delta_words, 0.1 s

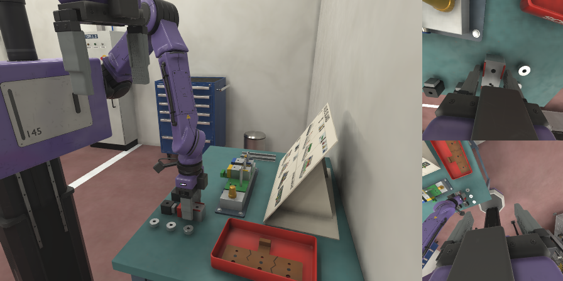R -138 43 369, 0 100 0, -47 0 -88, 94. L -63 442 619, 0 100 0, -31 0 -95, 54. Base. Camera 468, -1 35 94, 100 2 0

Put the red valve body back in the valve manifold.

R right 0 L right 0 close 7 B500500500
